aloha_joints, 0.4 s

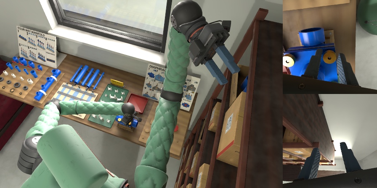R joints 86 -10 -2 106 40 90 73, 423 -306 1091, -63 -76 -13, 4 -20 98, 40. L joints 41 39 -68 118 -129 96 146, 581 98 115, 0 0 -100, -97 24 0, 31. Torso joints 844. Base. Camera 46 -250 1482, 49 23 -84, 44 -90 1
[0.712, 0.675, -1.188, 2.057, -2.243, 1.674, 2.541, 0.28, 1.502, -0.169, -0.035, 1.845, 0.697, 1.564, 1.272, 0.37, 0.844, 0.000, 0.000, 0.000]

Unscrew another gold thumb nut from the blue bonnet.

[0.774, 0.693, -1.259, 2.057, -2.209, 1.632, 2.165, 0.28, 1.502, -0.169, -0.035, 1.845, 0.696, 1.564, 1.272, 0.37, 0.845, 0.000, 0.000, 0.000]
